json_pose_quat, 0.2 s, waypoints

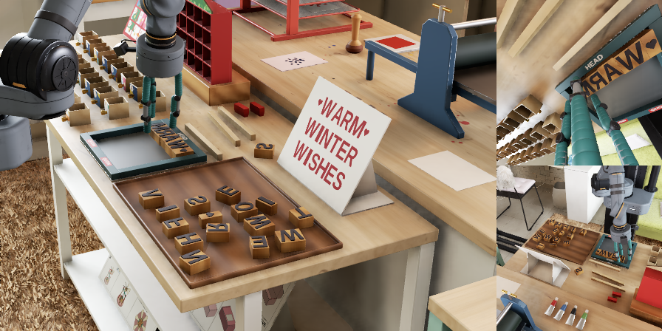R 476 148 40, 1 21 -98, 0 -98 -21, 53. Base. Camera -114 -1456 766, 41 80 -44, 89 -45 1
{"arm": {"position": [0.476, 0.148, 0.040], "rotation": [0.107, -0.994, -0.001, -0.004], "gripper": 0.053}, "base": [0.000, 0.000, 0.000]}

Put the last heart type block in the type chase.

{"arm": {"position": [0.476, 0.148, 0.042], "rotation": [0.107, -0.994, 0.004, -0.005], "gripper": 0.062}}
